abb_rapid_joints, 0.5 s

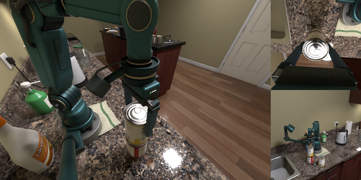R joints 43 7 93 0 80 -43, 151 -197 187, 0 0 -100, 0 100 0, 80. Camera 50 -329 420, 45 65 -61, 82 -57 0
MoveAbsJ [43.2,6.8,92.6,-0.1,80.5,-43.2], vmax, fine, tool0;
g_MoveTo 80.0;

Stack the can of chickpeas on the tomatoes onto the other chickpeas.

MoveAbsJ [43.2,6.8,90.5,-0.1,82.6,-43.2], vmax, fine, tool0;
g_MoveTo 64.5;
